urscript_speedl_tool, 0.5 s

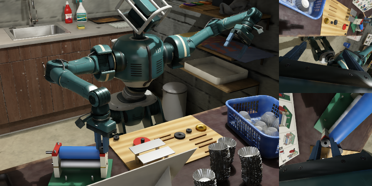R -139 701 1041, 0 100 -1, -77 0 64, 27. L 478 505 1625, -51 79 -35, -72 -61 -32, 110. Base. Camera 851, 0 42 91, 100 0 0

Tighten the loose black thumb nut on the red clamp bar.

speedl(in_tool([0.000, 0.001, 0.000, 0.01, 0.01, 2.08]), a=5) # right
rq_move(255) # right
speedl(in_tool([0.000, 0.000, 0.000, 0.00, 0.00, 0.00]), a=5) # left
rq_move(0) # left
set_base([0.000, 0.000, 0.000])
